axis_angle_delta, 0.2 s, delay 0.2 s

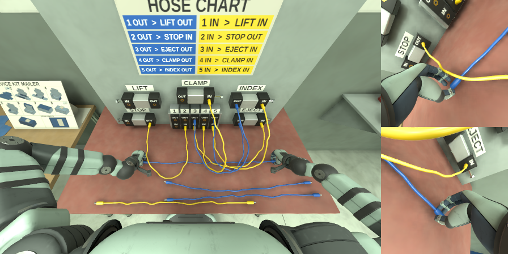R 406 -447 845, -2 -14 -99, 100 -6 -1, 9, tips 12 27 104, 21 48 105, 5 49 105, -9 36 47. L 402 256 845, 3 8 -100, -100 -1 -4, 17, tips 12 -24 105, 21 -55 106, 5 -54 105, -8 -33 52. Base. Head 0 54. Camera 126 -1 1546, 58 0 -81, 0 -100 0

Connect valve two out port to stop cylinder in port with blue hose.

right position: 0.0 0.0 0.0; gripper: 0.0; thumb: 0.2 1.6 -0.6; index: -0.2 -0.8 -0.3; middle: -0.1 -0.7 -0.3; ring: 0.0 0.0 0.0
left position: 0.0 1.8 1.3; rotation: 0.06 1.00 0.03 0.4; gripper: 2.2; thumb: 0.1 0.3 0.0; index: -0.1 -0.2 -0.1; middle: 0.0 -0.3 0.0; ring: 0.0 -0.1 0.3
base: 0.0 0.0 0.0
